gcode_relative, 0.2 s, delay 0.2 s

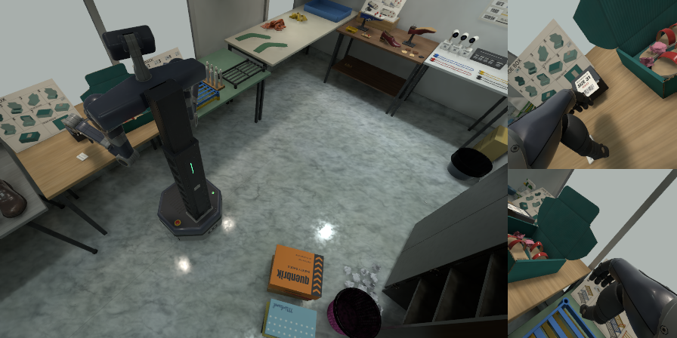R 440 -332 949, 45 21 -87, 78 37 50, 50, tips 15 14 124, 21 80 125, 4 79 125, -13 80 121, -27 82 109. L 443 283 893, 0 0 -100, -100 6 0, 85, tips 15 3 124, 21 -97 126, 4 -97 125, -12 -97 122, -27 -94 107. Base. Camera -930 407 1976, 36 -47 -80, -75 -66 5

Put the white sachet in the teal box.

T2 G91 G1 X-0.7 Y34.1 Z-3.2 A-0.1 B-0.1 C5.4 S84.6
